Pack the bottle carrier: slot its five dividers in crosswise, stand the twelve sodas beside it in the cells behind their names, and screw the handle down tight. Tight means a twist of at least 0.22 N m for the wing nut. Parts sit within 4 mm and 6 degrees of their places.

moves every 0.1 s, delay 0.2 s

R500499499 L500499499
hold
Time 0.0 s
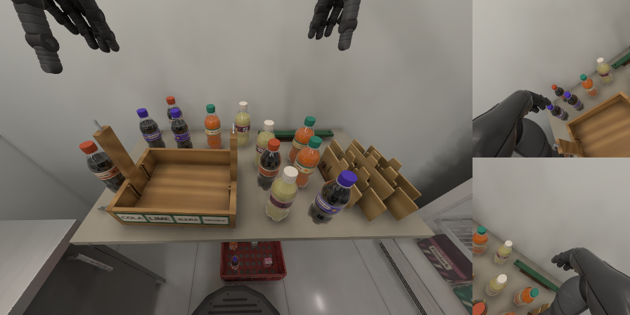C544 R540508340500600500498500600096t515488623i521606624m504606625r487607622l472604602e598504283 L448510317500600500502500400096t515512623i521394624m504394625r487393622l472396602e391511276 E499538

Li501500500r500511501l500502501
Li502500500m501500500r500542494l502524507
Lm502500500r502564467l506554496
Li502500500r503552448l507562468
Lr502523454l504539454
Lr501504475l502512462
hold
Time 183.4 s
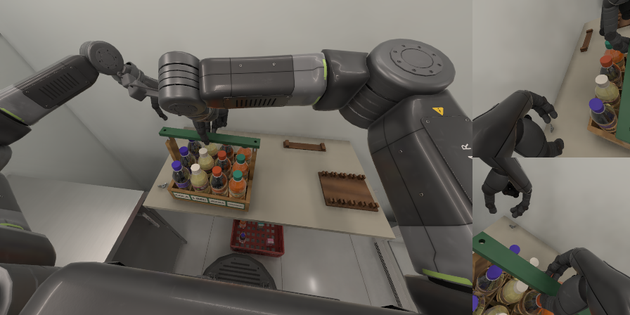C549 R480576338499600499519501598025t515527624i524567625m507567625r490543556l478542551e556527309 L443582373500600500423500436034t515477624i524428625m506429625r490459566l479461559e381547295 E507550

R501499499
R501501499
R502503499501501499500
R502504499
R501504498500500500500
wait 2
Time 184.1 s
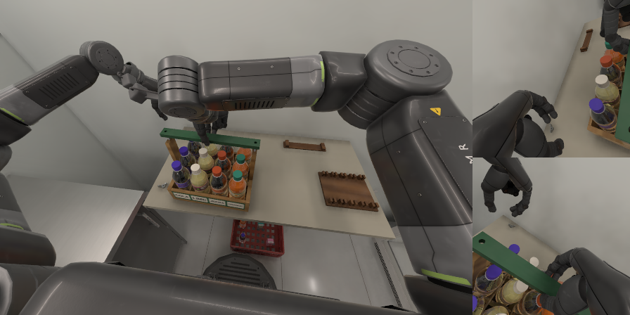C549 R480577338500600500520500598025t515527624i524567625m507567625r490543556l478542551e555527309 L443582373500600500423500436034t515477624i524428625m506429625r490459566l479461559e381547295 E507550

hold
R501507499
R501514499t501515496i499493498m499493498
R501513499t500505499i500497499m500498499
Rt500499500i500501500m500501500
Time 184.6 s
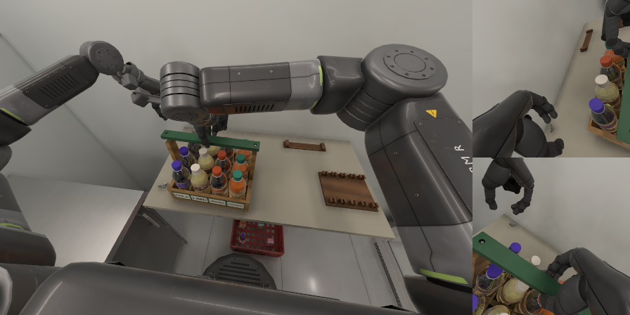C549 R480580338499600499519501598025t515527624i524567625m507567625r490543556l478542551e556528310 L443582373500600500423500436034t515477624i524428625m506429625r490459566l479461559e381547295 E507550

R501500498t500499500i500501500
Rt500498500i500502500m500502500
Rt500498500i500502500m500502500
Rt500494500i500506500m500506500r500499501l500499501
Rt500493500i500507500m500508500r500499502
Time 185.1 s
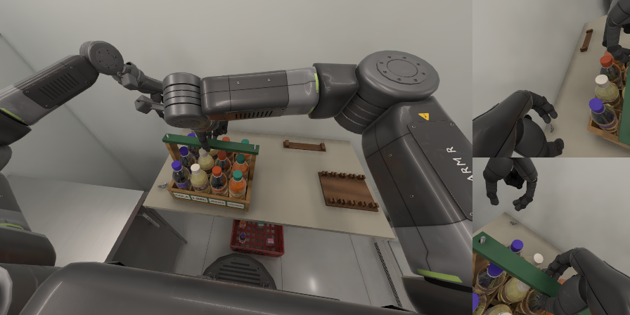C549 R480583338499600499519501598029t515525625i524569625m507569625r490543556l478542551e556530310 L443582373500600500423500436034t515477624i524428625m506429625r490459566l479461559e381547295 E507550

Rm500505500r500500505l501498505
Rr500499504l501499503
Rr500499507l501499506
Lt500505501i499494501m500505497
Rr500499505l501499504 Lt500516502i497483502m499517486
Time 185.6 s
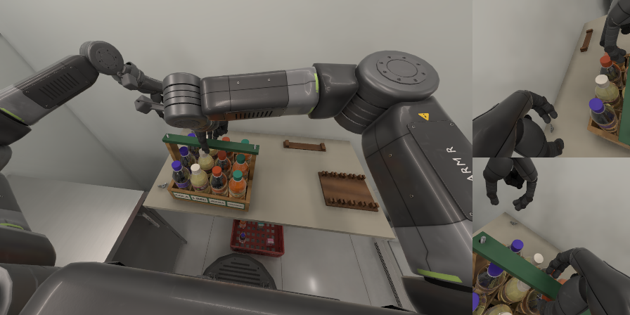C549 R480583338499600499519501598043t515518625i524576625m507576625r490541560l478540555e555530310 L443582373500600500423500436034t515477624i524428625m506429625r490459566l479461559e381547295 E507550

Rr500500502l500500502 Lt500527501i496472500m499527466
Rl500500501 Lt500529498i495473497m500520461
Lt500520497i494483496m501510466
Lm501503485
Li497498499m500502493
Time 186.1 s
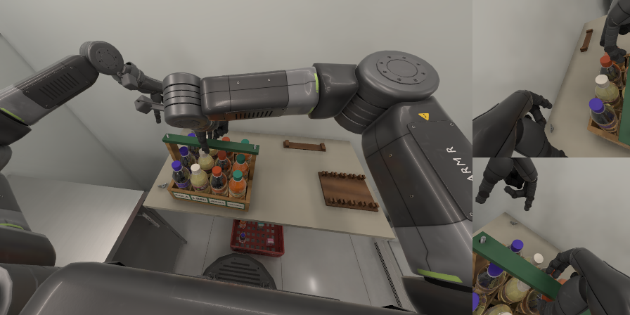C549 R480583338499600499519501598044t515517625i524576625m507576625r490541566l478539559e556530310 L443582373500600500423500436064t515506625i519398625m506455587r490459566l479461559e381547295 E507550

Lm500500496
hold
hold
Rt500495500i499506501m499493497
Rt500486501i496516501m498479485
Rt500476500i493524500m499469465
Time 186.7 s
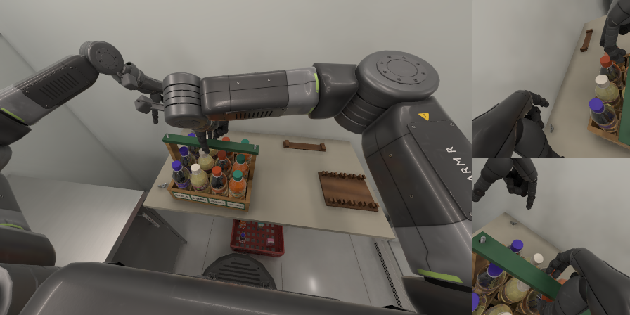C549 R480583338499600499519501598044t515517625i524576625m507576625r490541566l478539559e556530310 L443582373500600500423500436071t515512623i515395624m506456574r490459566l479461559e381547295 E507550

Rt500476498i494523497m500476458
Rt501484497i495513497m501480464
Rm501494481
Rm501498493
Rm501500495
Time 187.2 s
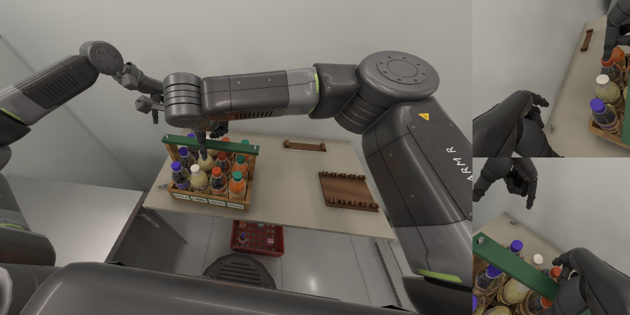C550 R480583337499600499519501598067t515491624i517602625m505544582r490541566l478539559e555530309 L443582372500600500423500436071t515512623i515395624m506456574r490459566l479461559e381547294 E507550

Rt500499500m500500497
Ri500502499
hold
hold
hold
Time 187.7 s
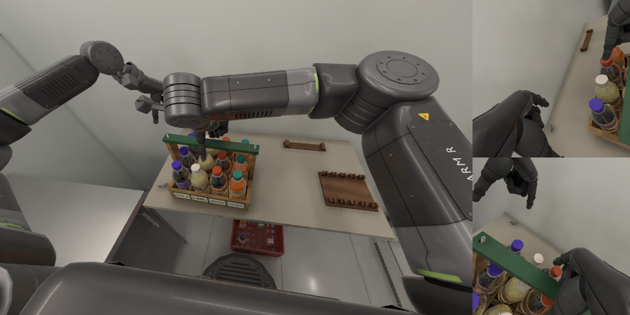C549 R480583338499600499519501598071t515488623i515603625m506543575r490541566l478539559e556530310 L443582373500600500423500436071t515512623i515395624m506456574r490459566l479461559e381547295 E507550

R503487499t500505501i499500500 L501505504500495499500t500495501i500504501
R507476502500499500500t500512501i500494500 L501512511499490499500t500489502i500512502
R518469507500497500500t500517501i500489500e518484495 L500518516498485498500t500484501i500517501
R530469512500495500500t499514501i500489500e530485494 L500520519497482497500t500487500i500514500
R541468516500494500500t500513500i500490500e541488492 L501522520498481497500t500490500i500512500
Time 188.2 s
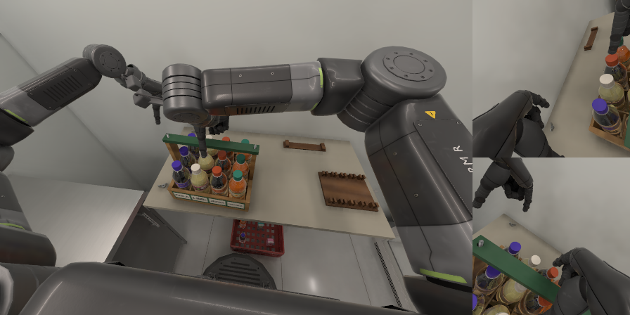C549 R481578338499600499519501598064t516493624i515600626m506543575r490541566l478539559e557528310 L443584375501600500428500431064t515507624i515399625m506456574r490459566l479461559e382548296 E507550

R547468518501493500500t500513500i500488500e546491490 L502523521498481497500t500490500i500512500
R549470518501493500500t500511500i500489500 L501523521498480497500t500487500i500513500
R549471519500493500500t500501500i500499500 L500523520499480497500t500489500i500512500
R549473519500492500500t500508499i500493499m500500498r500500499l501500499 L499525519499480497500t500490500i500512500
R549474520500492500500t500501500i500497500m500500499r500500501l501500500 L498525519500480496500t500491500i500511500
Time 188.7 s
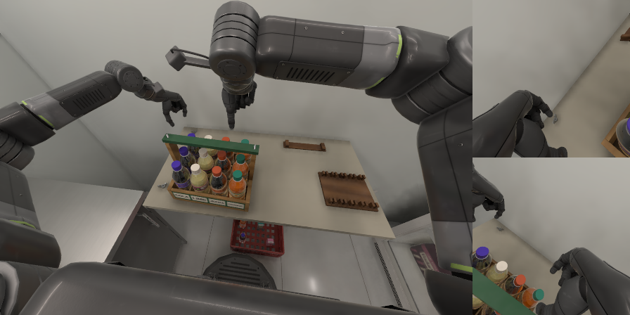C549 R500563347499600500509500600032t515514624i515580626m506543575r490541566l478539559e577522305 L443596386507600496454499411033t515488625i515422625m506456574r490459566l479461559e385551300 E507550

R548475519500493500500t500499500i500499500m501500500 L499525519500480496500t500491500i500507500
R546476519500494500500t500506499i500493499m501500500r500500499 L500524521500480496500t500489500i500505500
R538480515501495500500t500501500i500499500m500500501r500499500e520499488 L501524521500480496500t500498499
R530485512501496500500t500501500e514498491 L500525521500480496500t500492498i501510498m500500498r500500499l500500499
R517491506r500500501 L500525520501480496500t500497500i500502500m500500501r500501500l500500501
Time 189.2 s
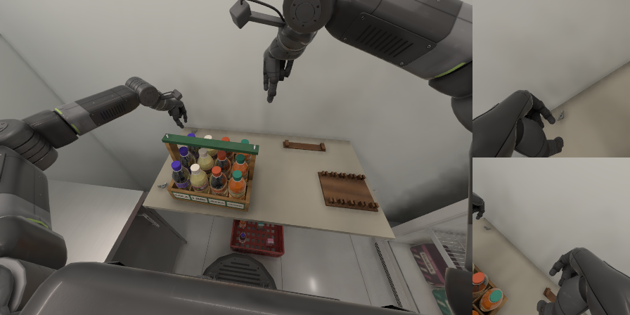C549 R524550357499600499496501600028t515517624i515577625m507543574r490541566l479539559e594523298 L442609396515599498487500401012t515473625i516436625m506457574r490459566l479461559e390556305 E507550

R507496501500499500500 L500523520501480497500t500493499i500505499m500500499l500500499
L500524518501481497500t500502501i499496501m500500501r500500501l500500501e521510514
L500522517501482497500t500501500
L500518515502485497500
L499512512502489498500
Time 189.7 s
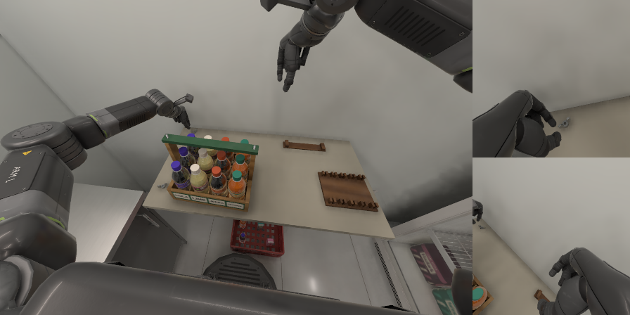C549 R532547360499600500492500600026t515518624i515576625m506543574r490540566l479539559e598523295 L442622407522598504522499402002t515466624i516442625m506457573r490460566l479461559e399561311 E507550

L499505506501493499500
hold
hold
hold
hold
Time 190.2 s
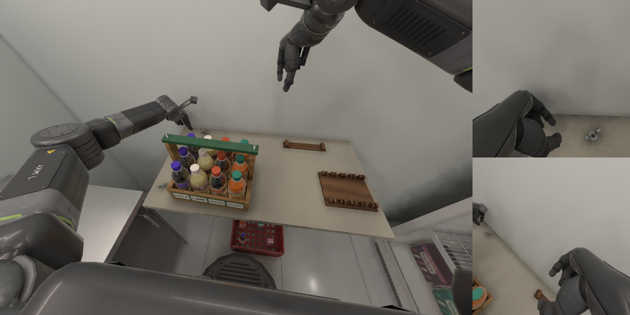C550 R532547360499600500492500600026t515518624i515576625m506543574r490540566l479539559e598523295 L441628413524597509538500407005t515468624i515439625m506456574r490460566l479461560e405565314 E507550

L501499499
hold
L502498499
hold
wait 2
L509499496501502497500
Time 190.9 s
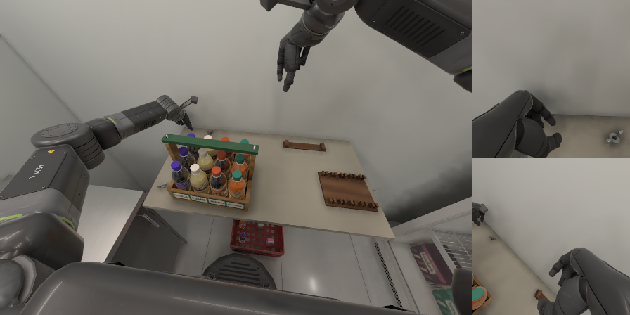C550 R532547360499600500492500600026t515518624i515576625m506543574r490540566l479539559e598523295 L441628413524597509538500408005t515468624i515439625m506456574r490460566l479461560e405565315 E507550

L517500493502505494500
L525501491504507491500
L530501491504508490500
L531501492504508489500
L530500495503507489500e503506500
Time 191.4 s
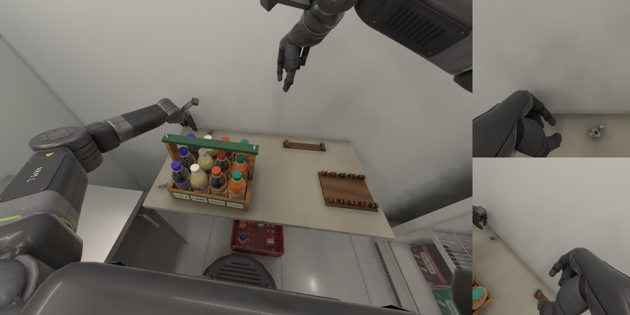C549 R532547360499600500492500600026t515518624i515576625m506543574r490540566l479539559e598523295 L449628411533594511531500405005t515468624i515439625m506456574r490460566l479461560e404566313 E507550

L526499497502506491500e505504502
L521498499502505493500e505504501
L512498499e503503500
hold
hold
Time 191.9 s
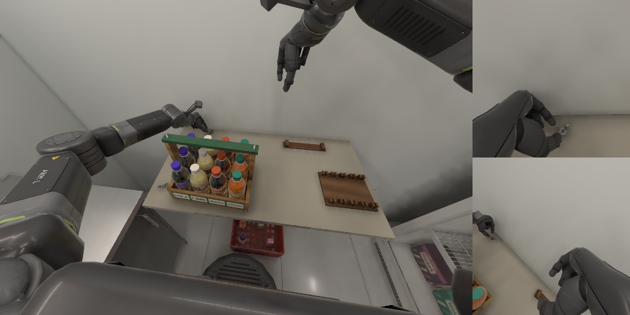C550 R532547360499600500492500600026t515518624i515576625m506543574r490540566l479539559e598523295 L462629409548587510521500402005t515468624i515439625m506456574r490460566l479461560e405569313 E507550

L501499498
hold
L501503499
L501509499
L501514499500501500500
L501514499
L501509499t500496500i501505500
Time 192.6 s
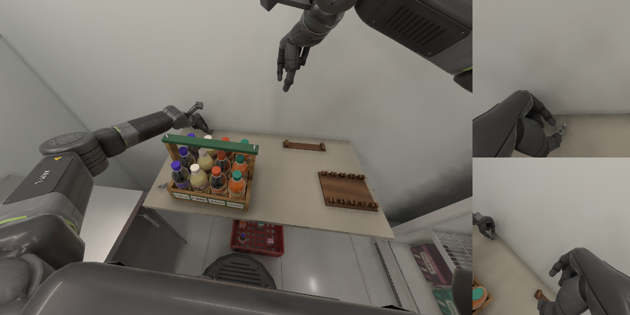C549 R532547360499600500492500600026t515518624i515576625m506543574r490540566l479539559e598523295 L463630409548587510521500402005t515468624i515439625m506456574r490460566l479461560e405570313 E507550

L500504499
Li501505500
Lt500496500i501505500
L501499498i500505500
Lt500497501i500505500
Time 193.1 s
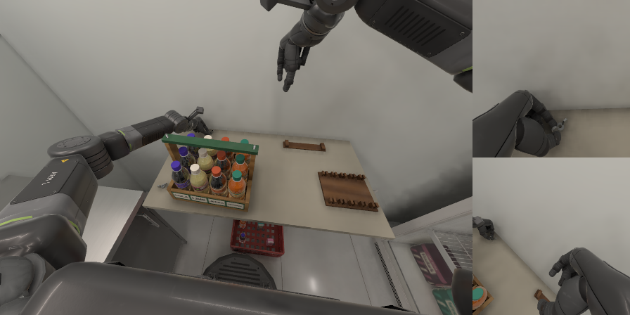C550 R532547360499600500492500600026t515518624i515576625m506543574r490540566l479539559e598523295 L463635409549587510520500402000t515465624i516443626m506456574r490460566l479461560e407573313 E507550

Lt500501500i500502499
L501497499t500496498i501505498m500500499r500500499l500500499
L501493499t501491496i502509496m500500497r500500497l501500497
L502486498500501500500t501489496
L505476492500504500500m500500497r500500497
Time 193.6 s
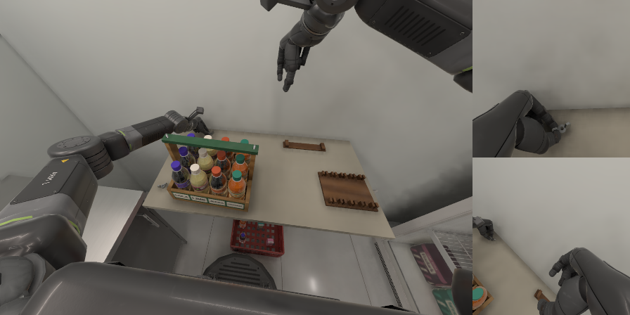C549 R532547360499600500492500600026t515518624i515576625m506543574r490540566l479539559e598523295 L463635409548587510520500402000t515464624i516447625m506456574r490460566l479461560e407573313 E507550

L510468484500507500500t501491497m500500497r500500497l501500497
L516462474500509500500m500500497e483481495
L520459467500511499500m500500497r500500497e480480491
L522458464500512499500m500500497r500500497l500500498e483480493
L523459463500512500500e486484493
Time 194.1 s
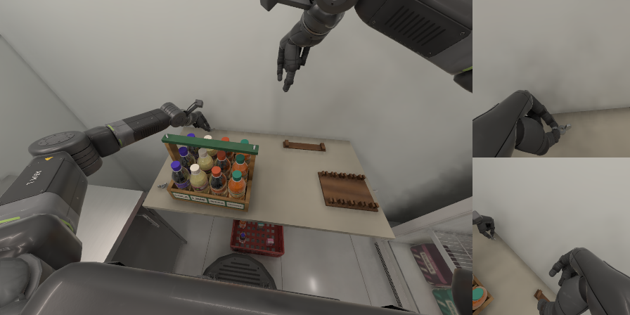C550 R531547360499600500492500600026t515518624i515576625m506543574r490540566l479539559e598523295 L466623404549587506512500401000t515462624i517448625m506456569r490460561l479461555e401567312 E507550

L526461461500512500500m500500497r500499497l500499498e489486494
L527461460500512500500e491486495
L527463459499512500500e494486497
L527465458499512500500m500499498r499499499l500499499e496486498
L527466458500512500500
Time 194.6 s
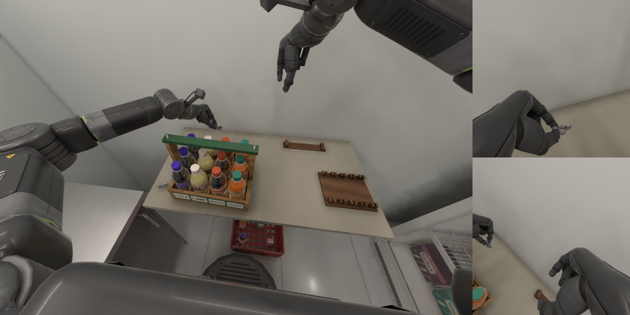C549 R532547360499600500492500600026t515518624i515576625m506543574r490540566l479539559e598523295 L478604385550587497492501400000t515462624i517448625m506456565r491459558l479460552e394559308 E507550

L527469458500512500500
L528470456499513500500r500499499l500499499
L529469455499512500500
L529469454500512500500
L528470454500512499500e506487505
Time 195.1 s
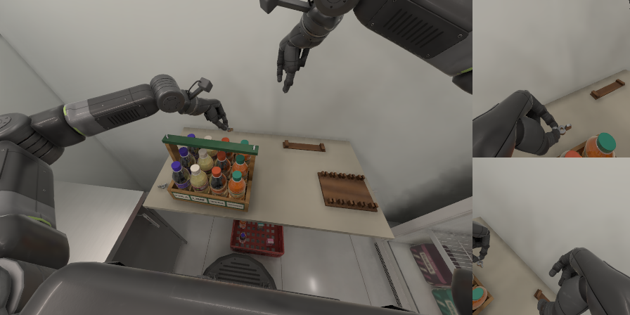C549 R532547360499600500492500600026t515518624i515576625m506543574r490540566l479539559e598523296 L491588364548587486472500404000t515462623i517448625m506455563r490458557l479459551e392553307 E507550

L527475454499512499500e508486506
L527481456499511500500
L524487462500508500500
L519491472500505500500
L511495484
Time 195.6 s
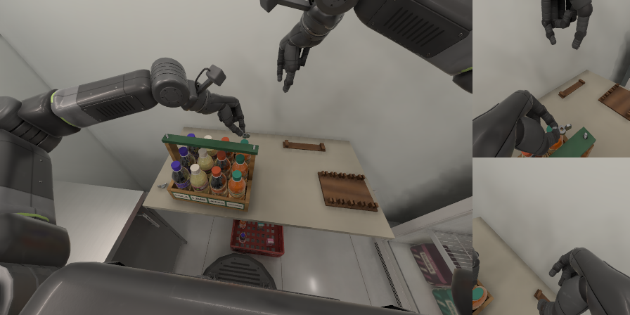C549 R532547360499600500492500600026t515518624i515576625m506543574r490540566l479539559e598523296 L505575341544587477454500411000t515462623i517448625m506455563r490458556l478458551e396547310 E507550

R500499499 L505498493
L501499498
hold
hold
L500501499500496500500
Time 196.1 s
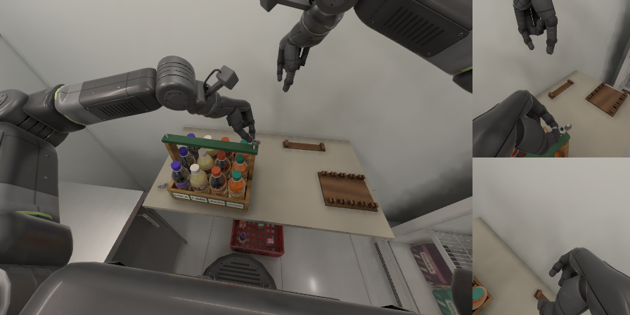C549 R531547361499600500492500600026t515518624i515576625m506543574r490540566l479539559e598523296 L510573334543587475450500414000t515462623i517448625m506455563r490458556l478458551e399545312 E507550

L500503499500491501500
L500504499500488501500t503491497r500499500
L501504500500489501500
L501502500500493501500
L500500499
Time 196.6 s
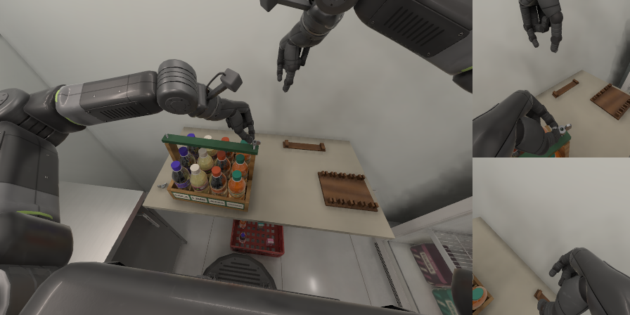C549 R531547361499600500492500600026t515518624i515576625m506543574r490540566l479539559e598523296 L510574334545587479458500409000t515462623i517448625m506455563r490458556l478458551e400545313 E507550

hold
hold
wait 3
L500500499
hold
hold
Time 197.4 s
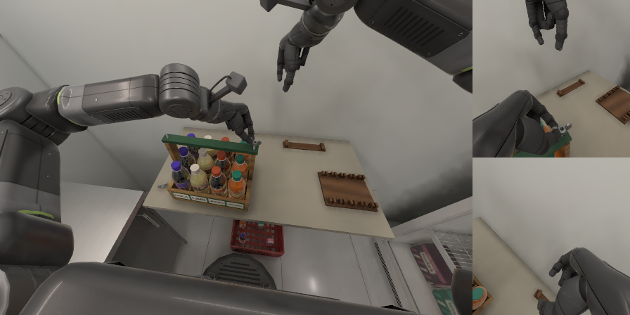C549 R531547361499600500492500600026t515518624i515576625m506543574r490540566l479539559e598523296 L510575334545587482464499407000t516462624i517447625m506455563r490457556l478458551e400545313 E507550

hold
L501500498502501501500
L501501497504502501500
L501502498503502501500
L500502499
hold
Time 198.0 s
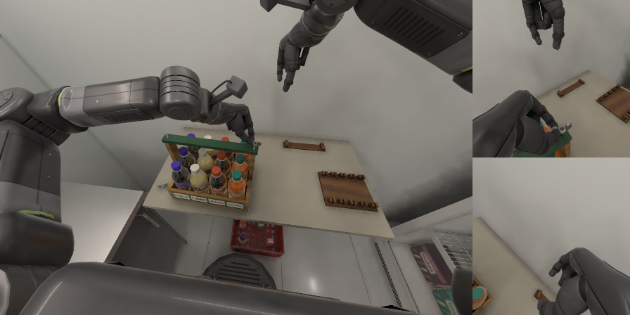C549 R531547361499600500492500600026t515518624i515576625m506543574r490540566l479539559e598523296 L510576334544588484462502407000t516462624i517447625m506455563r490457556l478458551e400545313 E507550

hold
hold
L501502499
L501505499500500499500t501493498i501506498
Lt500498499i500502499
L500501499t500501500i500499500
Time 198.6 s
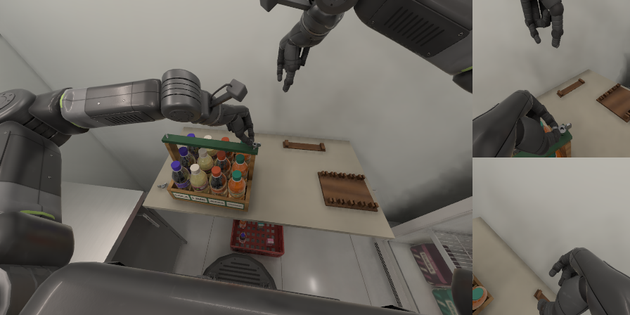C549 R531547361499600500492500600026t515518624i515576625m506543574r490540566l479539559e598523296 L510577335544588484462502408000t516462624i517447625m506455563r490457556l478458551e400545313 E507550

Lt501501500i500499500
Lt501502500i500498500
L500499499t501502500i500498500
Lt500506500i499492500m500500502r500501501l500501501
Lt499512500i498487500m500500504r500502504
Lt499517501i498482500m500501504r500501503l501502505
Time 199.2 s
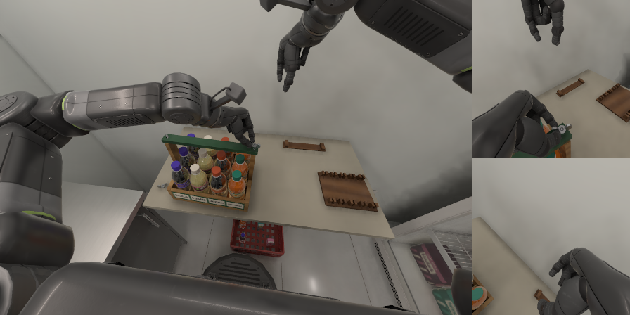C549 R531547361499600500492500600026t515518624i515576625m506543574r490540566l479539559e598523296 L510578335545588484462502408000t516465624i517445625m506455563r490457556l478458551e400547313 E507550

Lt500519501i499481500m500503505r500501507l500501504
Lt500519500i500481500m500502505r500501505l500501503
Lt500519500i500482500m500500506r500501505l501502503
Lt500518500i500483500l501501503
Lt500511500m500499503r500500502
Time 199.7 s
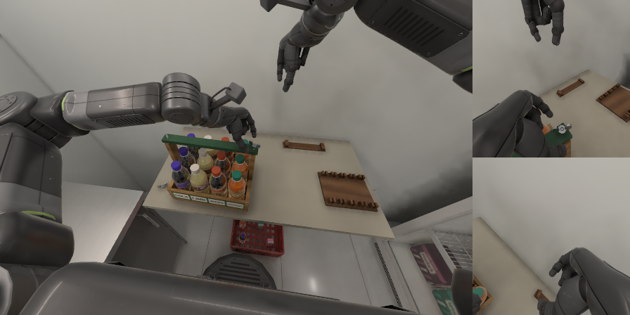C549 R531547361499600500492500600026t515518624i515576625m506543574r490540566l479539559e598523296 L510578335545588484462502408032t515486625i515421625m506458570r490459563l478460555e400547313 E507550

Lt500504500
Ll500500501
Ll500500501
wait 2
L500488499t500495500i500506500
L498478499t500490500i500511500e499485498
L487478497t500489500i500512500
